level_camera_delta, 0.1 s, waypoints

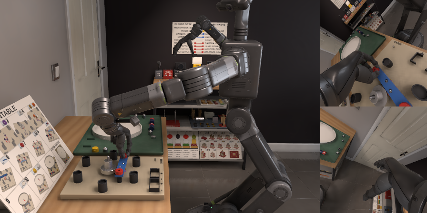R 149 170 1710, 0 100 0, -97 0 24, 96, tips 15 -12 123, 21 106 124, 4 106 125, -13 107 122, -28 104 102. L -134 455 919, 0 100 0, -29 1 -96, 2, tips 21 -38 123, 29 -57 125, 1 -52 123, -10 -43 56, -22 -42 51. Base. Camera 524, 0 28 96, 100 -1 0

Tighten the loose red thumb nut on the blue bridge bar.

R499500500500500500500 L501501503499500500498t500467483i491518492m503512493r500500500l501500500 B500500500
